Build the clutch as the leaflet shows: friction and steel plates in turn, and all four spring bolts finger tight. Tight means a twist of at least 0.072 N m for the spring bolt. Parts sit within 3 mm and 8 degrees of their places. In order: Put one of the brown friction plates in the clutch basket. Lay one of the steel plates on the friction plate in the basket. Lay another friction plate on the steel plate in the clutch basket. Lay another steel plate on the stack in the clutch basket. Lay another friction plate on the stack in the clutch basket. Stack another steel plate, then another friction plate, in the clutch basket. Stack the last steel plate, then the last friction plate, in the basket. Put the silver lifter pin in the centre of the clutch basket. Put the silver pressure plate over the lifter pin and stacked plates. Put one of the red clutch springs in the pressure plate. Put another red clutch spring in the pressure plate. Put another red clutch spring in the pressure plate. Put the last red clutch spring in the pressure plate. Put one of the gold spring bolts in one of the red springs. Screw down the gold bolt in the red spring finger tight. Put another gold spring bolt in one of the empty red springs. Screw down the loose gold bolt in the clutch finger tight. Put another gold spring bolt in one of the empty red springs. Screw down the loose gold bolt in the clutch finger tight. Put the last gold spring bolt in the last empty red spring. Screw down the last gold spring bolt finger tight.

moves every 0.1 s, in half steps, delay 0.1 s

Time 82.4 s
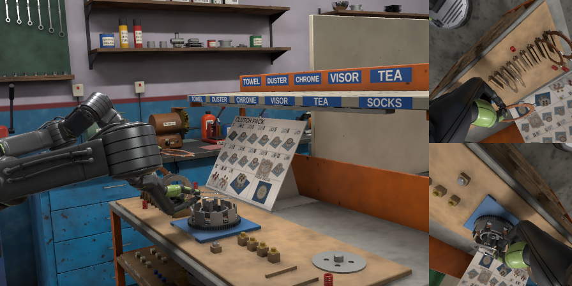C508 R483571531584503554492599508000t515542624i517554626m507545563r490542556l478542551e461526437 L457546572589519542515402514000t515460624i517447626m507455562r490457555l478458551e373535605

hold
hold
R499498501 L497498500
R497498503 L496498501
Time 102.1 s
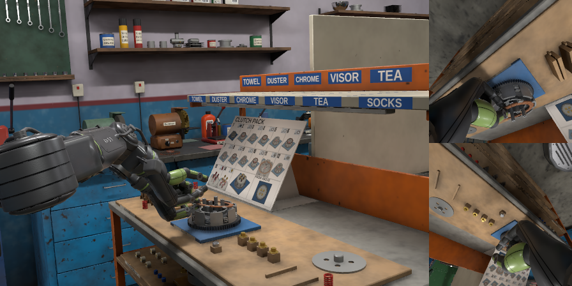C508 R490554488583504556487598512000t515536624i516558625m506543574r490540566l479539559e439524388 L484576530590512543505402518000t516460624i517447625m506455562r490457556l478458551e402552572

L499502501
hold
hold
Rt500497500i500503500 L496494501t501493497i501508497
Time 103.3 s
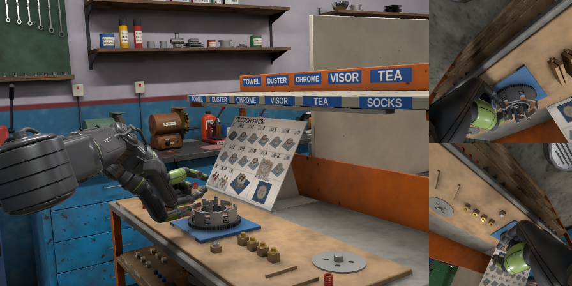C508 R489554488583504556487598512003t515533624i516560625m506543574r490540566l479539559e439524388 L478574527590512542505402518000t516464624i517444625m506455562r490457556l478458551e402551572

R494496506 L452424513486490502500t499501500m500501504r501503505l501502505e492462521
R480490528504506510500 L448430541474484505500i500498500m500501507r500501506l500501503e479446545
R463484551509514521500 L445440564466476505500m500500504r500500503l500500502e462440564
R450476575513518531500 L443446576462474506500m500499504r500500502l500500502e455460565
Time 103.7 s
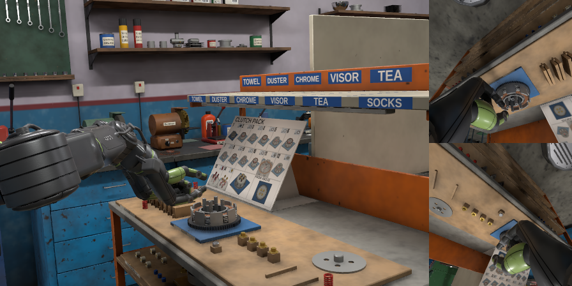C508 R488554490583506555484598514003t515533624i516560625m506543574r490540566l479539559e441521390 L468560530586520547506405529001t515465624i516442625m506456568r490460561l478460555e400542578

R441474586518522536500 L443448576462474506500m500500502r500500502e452486563
R440472588517524539500 L444448575462474506500m500500502r500500502l500500502e451496558
R441472589517522539500 L446452574462474506500m500500502r500500502e448500555
R443474591519522537500 L450460581462472506500m500500502r500500502l501500502
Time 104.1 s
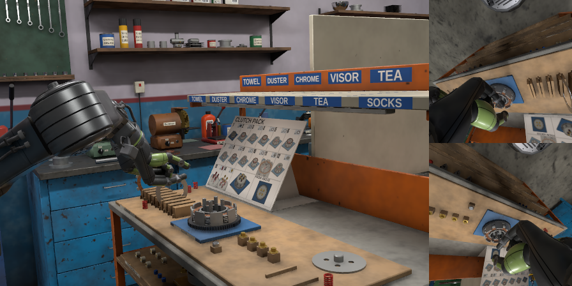C508 R477549507588523542463588529004t515533624i516560625m506543574r490540566l479539559e447507409 L456549547575538554502417556001t515465624i516441625m506456572r490459564l478460557e389537592

R443478591519524540500 L454468588460472508500
R447482595519524540500 L461478595460472508500
R455490598519522540500e504486591 L468492600462472506500l500501500
R462500600520522539500e502496589 L474500600462474506500
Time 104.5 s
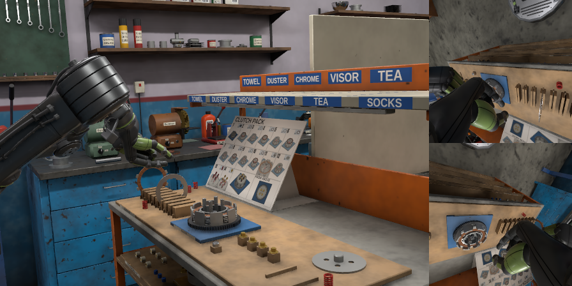C508 R465545527584544531446569549004t515533624i516560625m506543574r490540566l479539559e450499430 L446543566562558553492438578001t515465624i516441625m506456574r490459566l479460559e375540604

R469506598519522537500e504508588 L478504599462474506500
R474512597519522537500e505516586 L479506600464474506500
R478514599520524539500e502522584 L479506600464476506500
R478514599520524539500e500526581 L479506600463476505500
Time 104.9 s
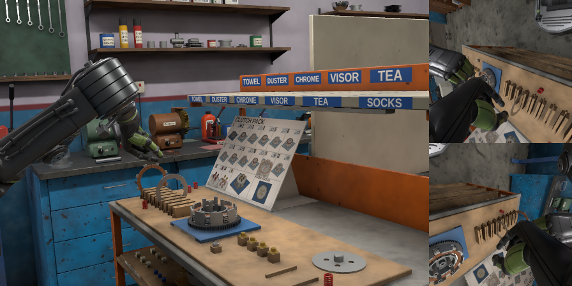C508 R456548552571567523440540569004t515533624i516560625m506543574r490540566l479539559e451501455 L439546591547577542476465591001t515465624i516441625m506456574r490460566l478461559e359546612

R479516597519522537500e498532579 L479508600463474505500
R481518596519522537500e495538576 L481508599466474505500
R485522592519520534500e493542573 L484514596467476506500
R495532573515516527500e493542559 L493528576474482505500
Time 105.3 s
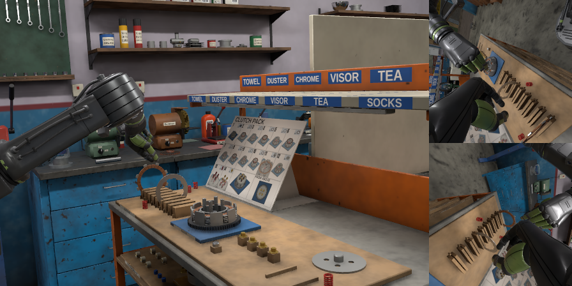C508 R451553575552582522446512583004t515533624i516560625m506543574r490540566l479539559e449509472 L434549613537589526459490591001t515465624i516441625m506456574r490460566l478461559e352548614

R509542553511512517500 L502538554483488502500
R519544532507506507500 L511542531493492501500
R519538517503502503500 L514538514
R513522505503500500500 L508522503
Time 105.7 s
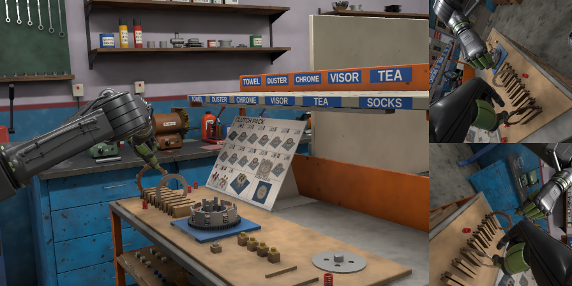C508 R452562586544587523452501587004t515533624i516560625m506543574r490540566l479539559e449515479 L435557624534592518452500588001t515465624i516441625m506456574r490460566l478461559e352550614

R504506499 L501504499500500500500
hold
hold
L499498496
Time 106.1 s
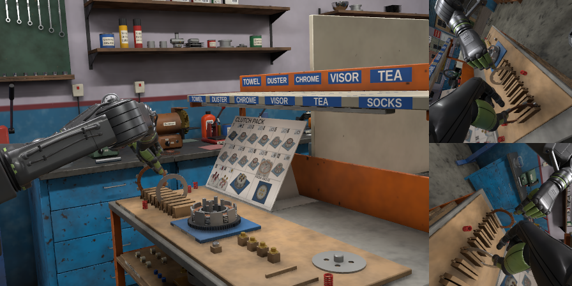C508 R453565587544587524452500588004t515533624i516560625m506543574r490540566l479539559e449518480 L436560625533592518452500588001t515465624i516441625m506456574r490460566l478461559e352551614

hold
R500498494
R502498493
hold
hold
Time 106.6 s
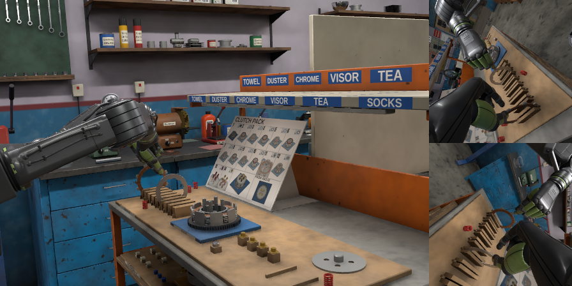C508 R454565587544586524452500587004t515533624i516560625m506543574r490540566l479539559e449518479 L436560625533592518452500588001t515465624i516441625m506456574r490460566l478461559e352552614

hold
R506510500 L503512500501500499500
R511524503 L510526502
R513528505 L513530502501502499500
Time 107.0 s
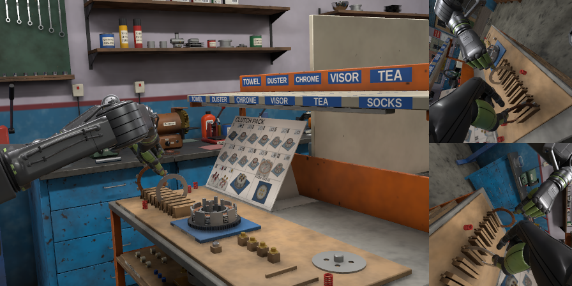C508 R455568587544586524452500588004t515533624i516560625m506543574r490540566l479539559e450520480 L437563625534592519452500588001t515465624i516441625m506456574r490460566l478461559e352553614

R513522505 L510526502
R507512502503500500500 L504514499
hold
hold
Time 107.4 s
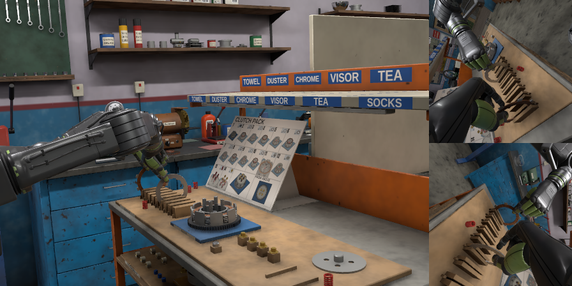C508 R457571588544586525452499587004t515533624i516560625m506543574r490540566l479539559e450523481 L439567626534592519453500588001t515465624i516441625m506456574r490460566l478461559e353555613

hold
hold
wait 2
L500496494
hold
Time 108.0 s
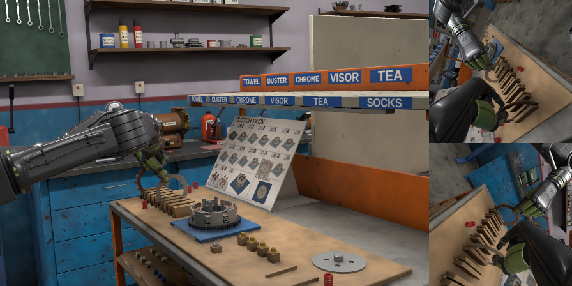C508 R457571588544586525452499587004t515533624i516560625m506543574r490540566l479539559e450523480 L439567626534592519453500588001t515465624i516441625m506456574r490460566l478461559e353555613

hold
L500498497
hold
Rt500503500i500496500 Lt500497501i500504501
hold
Ri500495500 Lt500496500i500506500
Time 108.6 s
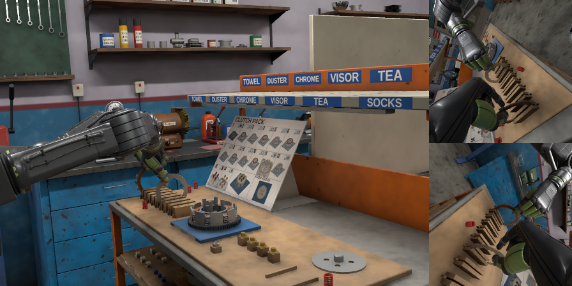C508 R457571588544586525452499587003t515534624i516560625m506543574r490540566l479539559e450523480 L439567626534592519453500588001t515465624i516441626m506456574r490460566l478461559e353555613

Rt499503500i500495500 Lt500494500i501506499
Ri501495500 Lt500497500
Rt500503501i501495500 Lt501495498i501507498r500500499
Rt500503501 Lt501491496i502511496m500500497r500500497l501499498
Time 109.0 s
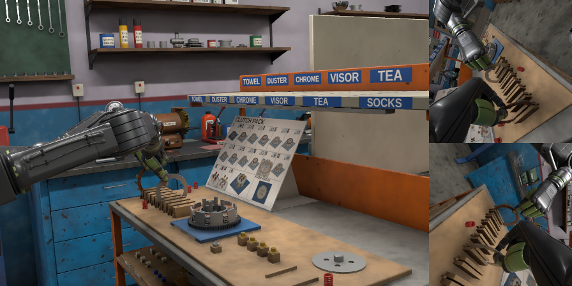C508 R457571588544586525452499587000t515538624i517553626m506543574r490540566l479539559e450523481 L439567626534592519453500588000t515461625i516446626m506456574r490460566l478461559e353555613

Rt500501499 Lt501488495i502513495
Rt501505498i501494498m500500499r500500499l500500499 Lm500500497r500500497l501499497
Rt501509496i501490496m500500497r500500497l500500497 Lm500500497r500500497
Rt501511496i501489496l501500497 Lt501488496m500500497r500500497l500500498
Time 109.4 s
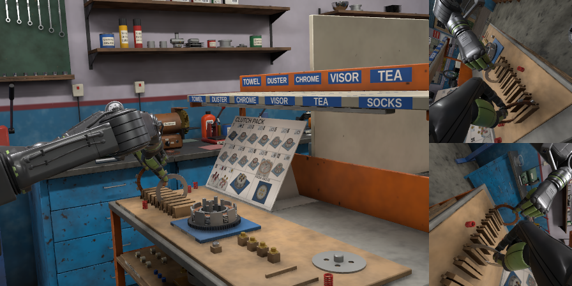C508 R457571588544586525452499587000t515538624i517551625m506543573r490540565l479539559e450523481 L439567626534592519453500588000t515461624i516448626m506456570r490459562l479460556e353555613

Rt501511496m500500497r500500497 Lm500500497r500500497l500500498
R499486496i502489496m500500497r500500497l501501497 L499486496
R499466496m500500497 L499466496m500500497r500499497l500499498
R497450497m500500497r500500497l500500498 L497448497
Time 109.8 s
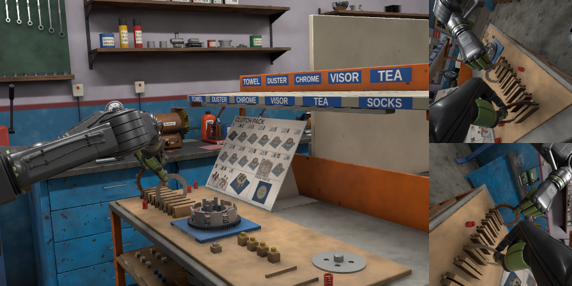C508 R457570588544586525452499587000t515539624i517551625m506543570r490540562l479539556e450522480 L439566626534592519453500588000t515461624i516448626m506456567r490460560l479460554e353554613

R494442494m500500497r500501497l500500498e490474504 L494444494m500500497r500499498l500499498
R485436490e489464497 L485438490
R471426481m500500497r500501498l500501498e489458491 L472428482m500499498r499499499l500499498
R464422468497496494500e489452483 L464420471506504500500e489466505
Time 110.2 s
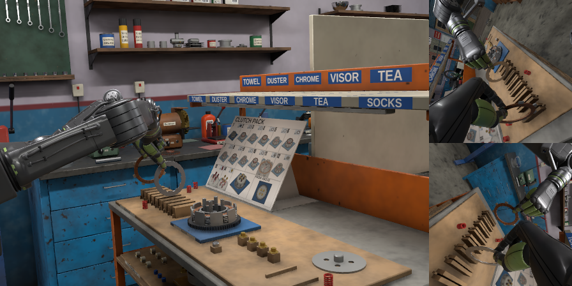C508 R455557587544586525452499588000t514539624i517550625m506543566r490541558l479540553e448514479 L437553625534592519453500588000t515461624i516448626m506456564r490458557l478459552e355547614

R469426455492490486500m500501498r499501498l500501499e489450474 L464420457513510499500e490464504
R489452445484482471500 L483440444526518498500
R516490435478476457500 L511476434543530495500
R536518433474470450500 L530504430551538496500
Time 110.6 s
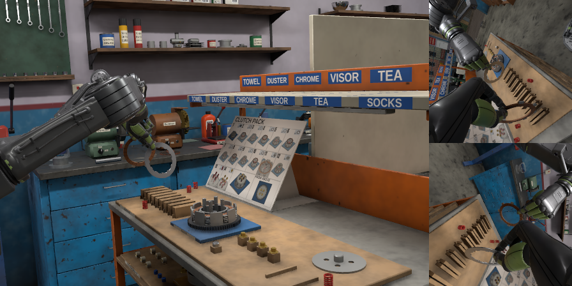C508 R450544579552582523446511583000t514539624i517550625m506544564r490542556l478541551e447506474 L431539617537589526459491591000t515461624i516448626m506455563r490458556l478458551e354542614

R543526432473468448500e505484468 L536512430554540496500
R541528433472470447500e502482465 L531514431554538496500
R538526433473470446500e504484463 L528514431552538494500
R538526433473470448500e504486460 L530512433552540494500
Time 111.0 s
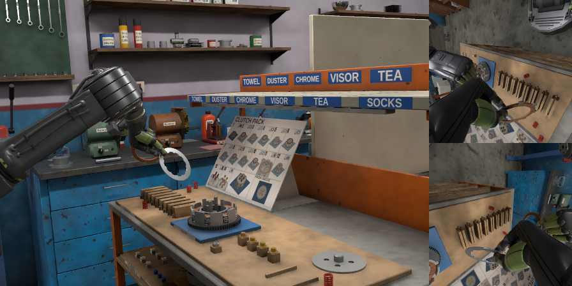C508 R460549564576561524440549563000t514539624i517550625m506544563r490542556l478541551e448502465 L439541603551572547485454588000t515461624i516448626m506455563r490458556l478458551e360541612

R541526430473470448500 L531512434552540494500
R544528430473470448500 L533514436552538494500
R544528430473470448500 L533514436552538494500t503488496i502511496r500499499
R544530430473470448500e504494458 L531514437552540494500
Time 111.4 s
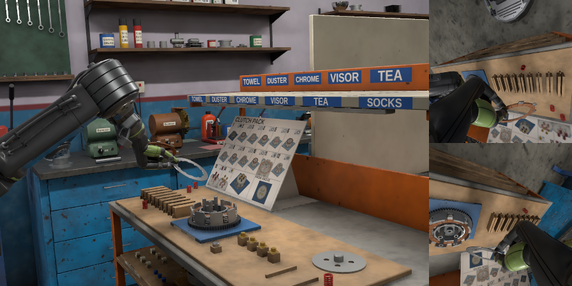C508 R470554550588533535455581537000t514539624i517550625m506544563r490542556l478541551e449499455 L447543589569548554505423563000t515461624i516448626m506455563r490458556l478458551e367541609

R546532429474470447500 L530514438552540494500
R540536437477476456500 L525512445547534494500
R532544453484484471500 L522510457537526495500
R523548469492490483500 L513504473523516498500
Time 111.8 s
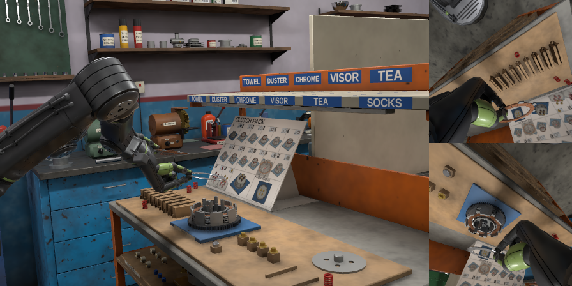C508 R479561536586508550484598512000t514539624i517550625m506544563r490542556l478541551e451500445 L454545576585525546514404525000t515460624i517447626m506455563r490457556l478458550e373540605

R516548482 L504500490510508499500
R507532490497500497500t503511496i502490496m500501499r500501499l500501499
R500512497
R497500500
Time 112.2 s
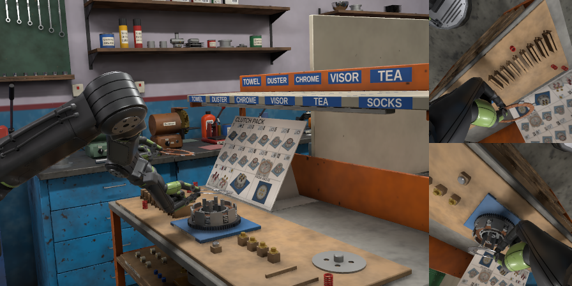C508 R484571531584503554492599507000t515539624i517550625m506545563r490542556l478542551e455506444 L457546572589519542514402513000t515460624i517447626m506455563r490457556l478458550e375540604

hold
hold
hold
hold
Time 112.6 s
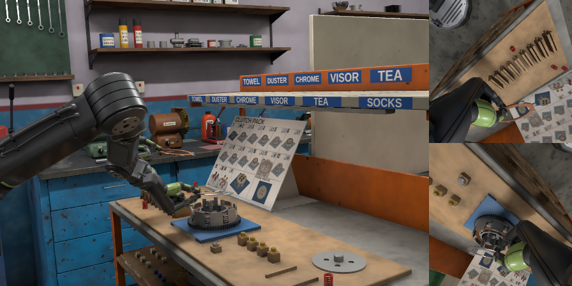C508 R484571531584503554491599507000t515539624i518551625m506545563r490543555l478542550e455506444 L457546572589519542514402514000t515460624i517447626m506455563r490457556l478458550e375540604

R499496501 L497498500
hold
R497496500 L497498500
R497498500501500499500
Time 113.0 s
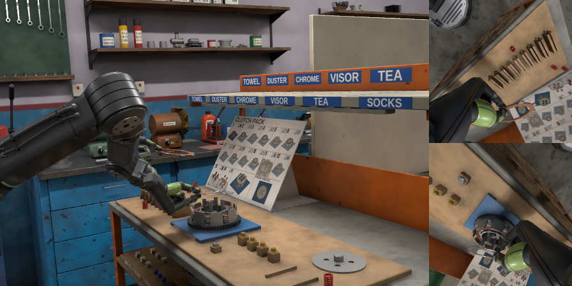C508 R484571532584504554491599507000t515539624i518551625m506545563r490543555l478542550e455506444 L457546572589519542514402514000t515460624i517447626m506455563r490457556l478458550e375540604

hold
R499500499503500503500
R497506500507504513500
R497514500509508521500
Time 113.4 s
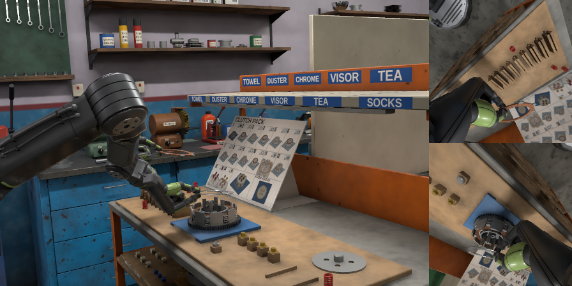C508 R484571532584503554491599508000t515539624i518551625m506545563r490543555l478542550e455507444 L457546572589519542514402514000t515460624i517447626m506455563r490457556l478458550e375540604

R497520500508506517500
R499522499504502510500
R499522499
R499518499
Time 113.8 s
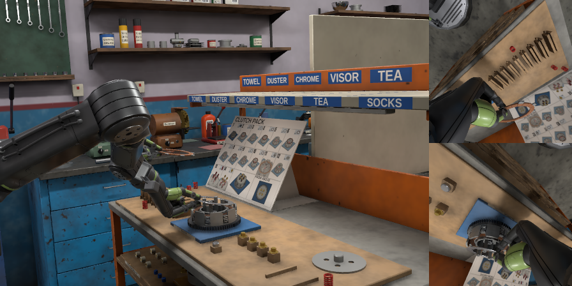C508 R483576532585511551479597514000t515539624i518551625m506545563r490543555l478542550e456510443 L457546572589519542514402514000t515460624i517447626m506455563r490457556l478458550e375540604

R499510499
hold
hold
hold
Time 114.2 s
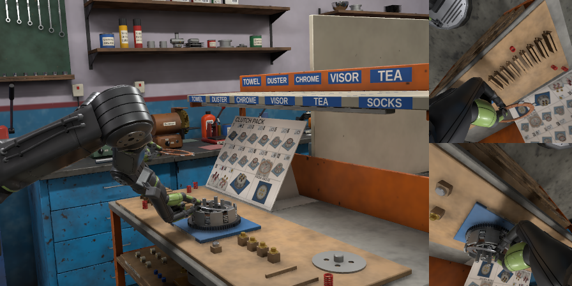C508 R483579532585512551479597514000t515539624i518551625m506545563r490543555l478542550e457512443 L457546572589519542514402514000t515460624i517447626m506455563r490457556l478458550e375540604

R497494500t502506498i500495498
R496492498t501500500i500499500
R493492496t500498500i500502500
R489494494t500496500i500503500
R479494490i500503500
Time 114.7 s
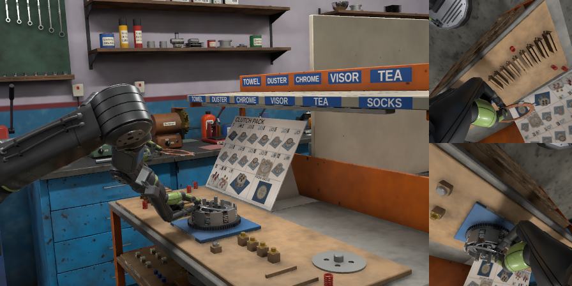C508 R483578531585511551479597514000t515537624i517552626m506545563r490543555l478542550e457511443 L457546572589519542514402514000t515460624i517447626m506455563r490457556l478458550e375540604

R472492485i500505500 L499498496
R472478482t500501500i500505500e490482493 L510504479500498500500
R472462482t500502500i499508500m500499502r500499502l500499501e486470483 L524510458
R477444470501500499500m500499505l501497503e480464464 L534516440499498499500
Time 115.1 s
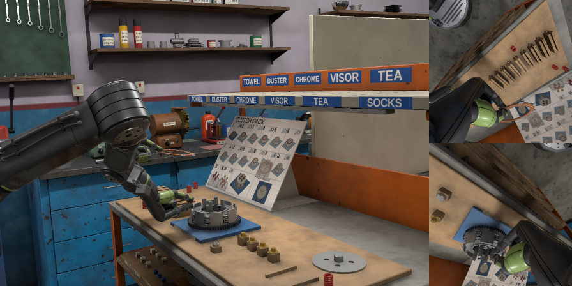C508 R478576529585511551479597514000t515535624i518551626m506545563r490543555l478542550e456509441 L458547571589519542514402514000t515460624i517447626m506455563r490457556l478458550e377540603

R486432453i499505499m500500506r500500505l500499504 L541518427497496497500
R506440434t500499500i499502500m500500503r500499504l501498504 L546520420
R526460417m500498504r500499507l501499505e486520389 L546520420499498499500
R537472409m500498504r500499505e484544379 L546520420497498500500
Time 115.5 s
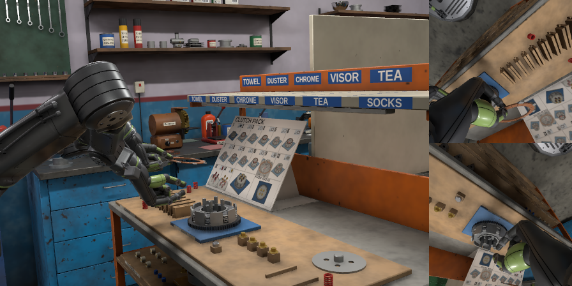C508 R476563519585510551480597514000t515536624i517558625m506545568r490542560l478540555e451502427 L467551556588519544513402516000t515460624i517447626m506455563r490457556l478458550e389541592

R540474409m500500505r500499503l500501503e477554381 L546522423496498498500
R537470412m500500502r500500502l500500502e469558392 L543526429497498497500
R533472416m500501502r500500501e465564403 L540530434
R527478433e469554430 L529536450499500499500
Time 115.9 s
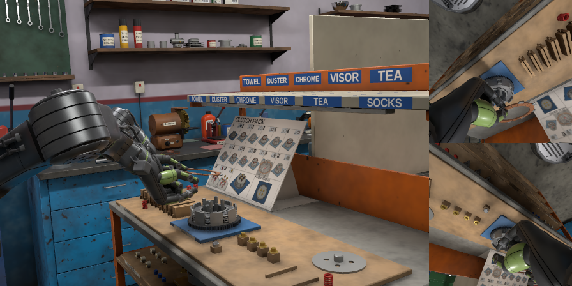C508 R485557499585510551479597515000t515535624i516558626m506543573r490540565l478539559e446513401 L477556539587519546512402518000t515460624i517447626m506455563r490457556l478458550e400542577

R520484451 L521540469
R509488478 L515542483499500499500e509508480
R502494496 L509536492e504494490
L502520496e503492494
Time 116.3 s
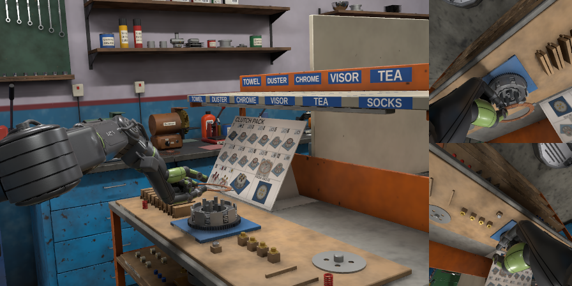C508 R489554487585510551479597515001t515535624i516558626m506544574r490540566l478539560e440522390 L483566530587519546511402518000t515460624i517447626m506455563r490457556l478458550e404544569

Le500496500
L497498500
hold
hold
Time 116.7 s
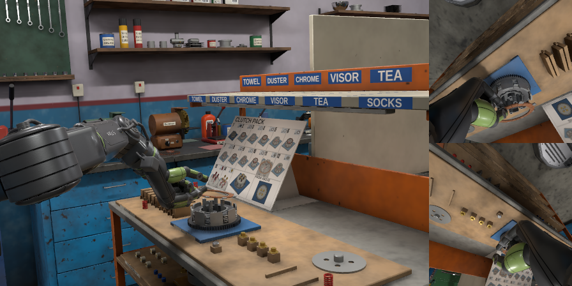C508 R489554488585510551480597515001t515535624i516558626m506544574r490540566l478539560e440522390 L484569530587519546511402518000t515460624i517447626m506455563r490457556l478458550e404543569

hold
L497498503t504488496
R497496503
L496498501
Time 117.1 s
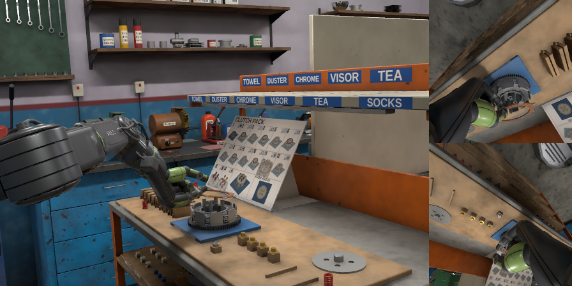C508 R489554488585510551480597515001t515535624i516558626m506544574r490540566l478539560e440521390 L484568530587519546511402519000t516460624i517447626m506455563r490457556l478458550e404543569

hold
hold
hold
L497510500504500502500e503490494
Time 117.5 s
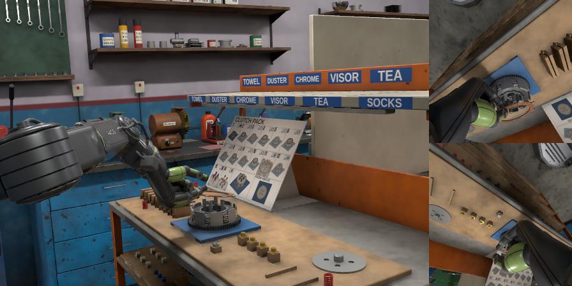C508 R489554488585510551480597515001t515535624i516558626m506544574r490540566l478539560e440521390 L484569530587519546511402519000t516460624i517447626m506455563r490457556l478458550e404543569

L497524500508500503500e506484492
L497526500507500502500e504492493
L497520500
R496498501 L496516501
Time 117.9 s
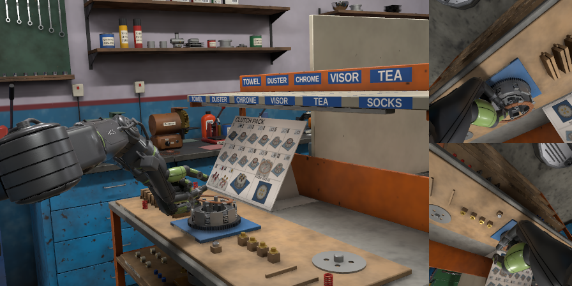C508 R489554488585510551480597515001t515535624i516558626m506544574r490540566l478539560e440521390 L484573530587518547512402514000t516460624i517447626m506455563r490457556l478458550e404542568

L496512501
L497506503
hold
hold
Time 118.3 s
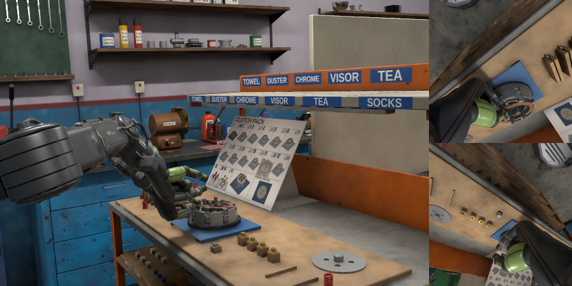C508 R489554488585510551480597515001t515535624i516558626m506544574r490540566l478539560e440521390 L484576530587518547512402514000t516460624i517447626m506455563r490457556l478458550e404543569

L497498500
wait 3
Rt500491501i499509500 L497494500t501494498i501506498
L496492498t501500500i500501500
L492492497t500502500i500498500
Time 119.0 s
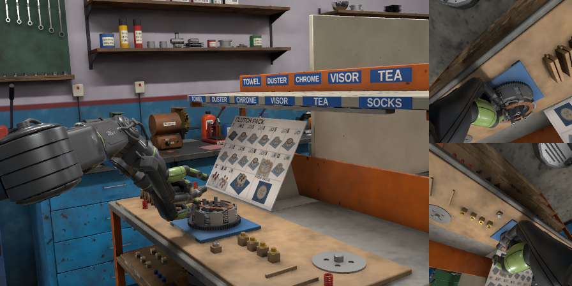C508 R489554488585510551480597515007t515531624i516563626m506544574r490540566l478539560e440521390 L484576530587518547513402514000t516461624i517447626m506455563r490457556l478458550e404543568

Rt500498500 L485494495t500504500i499496500
L476494492t500504500i500496500
R496498501501502501500 L469490485i499495500
R493502504510514507500 L468472484t500501500i499494500
